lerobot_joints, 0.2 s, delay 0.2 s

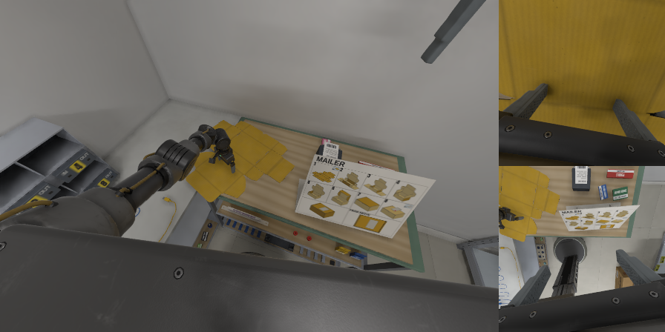R joints 160 26 -134 98 -83 58 140, 434 -299 677, 0 0 -100, 0 -100 0, 110. L joints 52 3 -27 18 -47 -57 17, 626 197 24, 1 -1 -100, 65 76 0, 110. Torso joints 906. Base. Head 7 56. Camera 116 5 790, 56 7 -83, 12 -99 0
{"right_j1.pos": 160.2, "right_j2.pos": 25.7, "right_j3.pos": -134.4, "right_j4.pos": 97.8, "right_j5.pos": -83.4, "right_j6.pos": 57.9, "right_j7.pos": 139.8, "right_grip.pos": 100, "left_j1.pos": 52.4, "left_j2.pos": 2.7, "left_j3.pos": -26.9, "left_j4.pos": 18.0, "left_j5.pos": -46.7, "left_j6.pos": -57.4, "left_j7.pos": 16.9, "left_grip.pos": 100, "t1.pos": 906.0, "forward.pos": 0.0, "left.pos": 0.0, "turn_left.pos": 0.0, "pan.pos": 6.9, "tilt.pos": 56.0}

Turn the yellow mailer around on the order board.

{"right_j1.pos": 159.6, "right_j2.pos": 24.9, "right_j3.pos": -134.6, "right_j4.pos": 96.8, "right_j5.pos": -83.4, "right_j6.pos": 58.1, "right_j7.pos": 139.5, "right_grip.pos": 100, "left_j1.pos": 51.3, "left_j2.pos": 4.4, "left_j3.pos": -29.3, "left_j4.pos": 18.5, "left_j5.pos": -48.2, "left_j6.pos": -55.6, "left_j7.pos": 11.4, "left_grip.pos": 100, "t1.pos": 905.0, "forward.pos": 0.0, "left.pos": 0.0, "turn_left.pos": 0.0, "pan.pos": 6.8, "tilt.pos": 55.9}
